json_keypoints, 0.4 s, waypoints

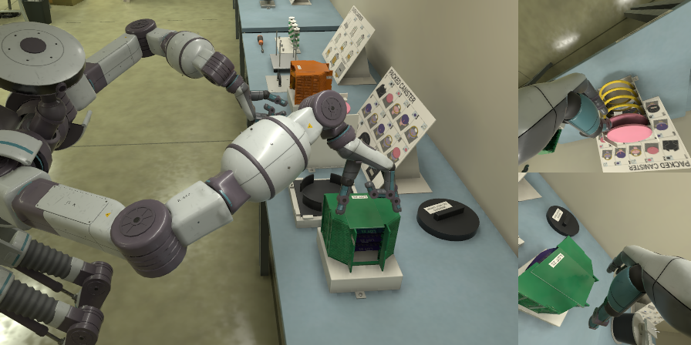R 948 -343 242, -1 -35 -94, 100 -2 0, 76, tips 22 -7 154, 22 123 155, 8 54 93. L 818 260 199, 99 0 -12, 12 22 97, 3, tips 21 -41 153, 24 -75 155, 9 -54 93. Base. Camera 625 -1220 933, 7 83 -55, 100 -8 0
{"right": {"points": [949.6, -301.4, 354.7, 900.4, -342.0, 242.4, 996.1, -344.4, 242.1], "thumb": [21.6, -7.2, 153.6], "index": [21.9, 123.5, 154.6], "middle": [8.0, 54.4, 93.0]}, "left": {"points": [698.9, 259.9, 214.2, 819.4, 262.9, 210.4, 816.6, 257.9, 188.3], "thumb": [21.3, -41.5, 153.0], "index": [24.0, -75.1, 155.2], "middle": [8.7, -54.5, 92.7]}, "base": [0.0, 0.0, 0.000]}

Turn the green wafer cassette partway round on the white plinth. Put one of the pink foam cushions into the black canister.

{"right": {"points": [949.8, -301.4, 354.3, 900.5, -342.1, 242.0, 996.3, -344.5, 241.7], "index": [21.8, 123.4, 154.6], "middle": [8.7, 54.8, 93.5]}, "left": {"points": [699.2, 267.8, 210.8, 819.7, 267.5, 207.3, 816.9, 263.3, 185.3], "thumb": [21.7, -40.9, 152.8], "index": [23.8, -74.9, 154.4], "middle": [8.5, -55.2, 92.7]}}
